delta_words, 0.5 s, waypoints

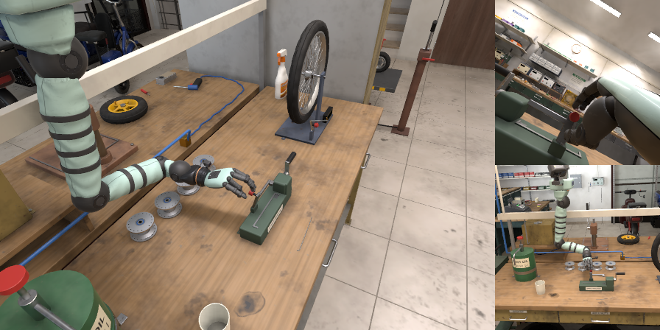R -27 691 736, 76 61 -22, 54 -79 -29, 45, tips 15 15 124, 23 72 126, 5 79 126, -10 31 106, -34 77 112. Base. Camera 825, -2 62 78, 100 4 0

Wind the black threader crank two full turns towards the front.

R left 4 up 21 away 12 tipaway 0 open 7t500499500i501508500m500501500r500492489l499504499 B500500500
